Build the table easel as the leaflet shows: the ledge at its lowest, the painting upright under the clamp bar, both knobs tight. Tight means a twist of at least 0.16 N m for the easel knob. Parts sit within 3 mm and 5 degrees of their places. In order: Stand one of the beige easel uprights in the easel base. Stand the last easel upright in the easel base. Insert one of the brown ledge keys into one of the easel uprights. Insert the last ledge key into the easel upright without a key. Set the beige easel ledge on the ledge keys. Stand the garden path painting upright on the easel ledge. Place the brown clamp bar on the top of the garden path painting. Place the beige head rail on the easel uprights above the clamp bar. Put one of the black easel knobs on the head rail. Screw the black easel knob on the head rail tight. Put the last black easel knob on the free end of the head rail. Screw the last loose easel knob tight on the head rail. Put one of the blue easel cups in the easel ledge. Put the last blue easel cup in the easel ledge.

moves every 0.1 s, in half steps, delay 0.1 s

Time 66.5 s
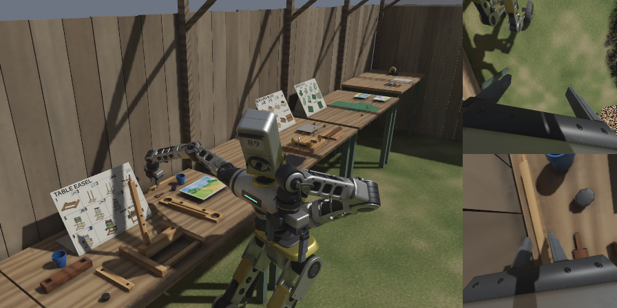C522 R389747747495591540577529444034e454677694 L536659469500600500560500420110e596633497

R499530516
R499518510
hold
R500502500
hold
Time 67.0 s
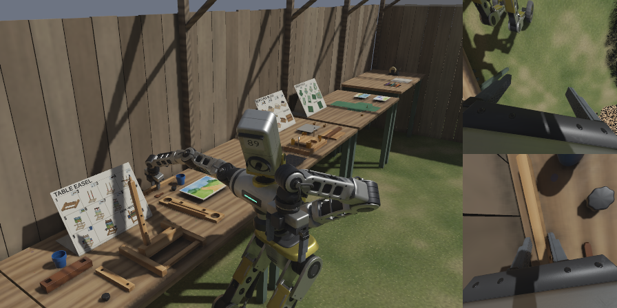C522 R388754751495591541578529445034e449683691 L536659469500600500560500420110e596633497

hold
R500500500500500500466
hold
hold
hold
hold
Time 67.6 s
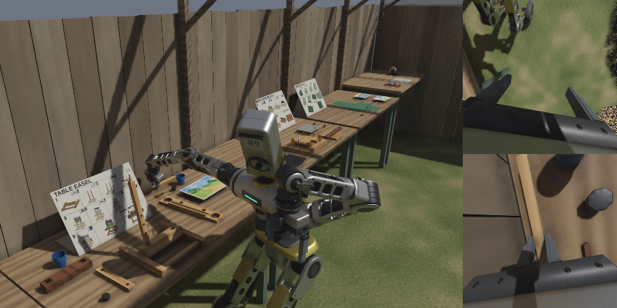C522 R388754751495591541578529445021e450683691 L536659469500600500560500420110e596633497

hold
R500498500
R499490501
R501478501
R504468499500500503500
